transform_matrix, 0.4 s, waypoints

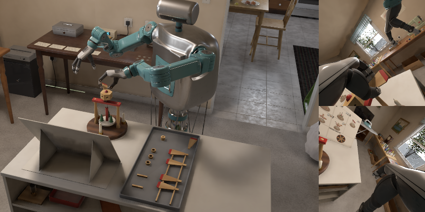R 484 -295 230, 0 0 -100, 100 0 0, 96, tips 15 -12 123, 21 106 124, 4 106 125. L 467 -76 219, 47 -20 -86, -79 33 -51, 27, tips 15 -25 124, 21 -68 125, 4 -65 125. Base. Camera 1205 1465 1157, -50 -69 -53, -83 56 6
right matrix: -0.001 1.000 0.000 0.484 1.000 0.001 0.000 -0.295 0.000 0.000 -1.000 0.230; gripper: 0.096; thumb: 0.015 -0.012 0.123; index: 0.021 0.106 0.124; middle: 0.004 0.106 0.125
left matrix: -0.387 -0.794 0.470 0.467 -0.922 0.329 -0.203 -0.076 0.006 -0.512 -0.859 0.219; gripper: 0.027; thumb: 0.015 -0.025 0.124; index: 0.021 -0.068 0.125; middle: 0.004 -0.065 0.125
base: 0.000 0.000 0.000

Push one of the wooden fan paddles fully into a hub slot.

left matrix: -0.387 -0.794 0.469 0.468 -0.922 0.330 -0.202 -0.072 0.006 -0.511 -0.859 0.219; gripper: 0.012; thumb: 0.016 -0.035 0.122; index: 0.021 -0.062 0.124; middle: 0.004 -0.063 0.124
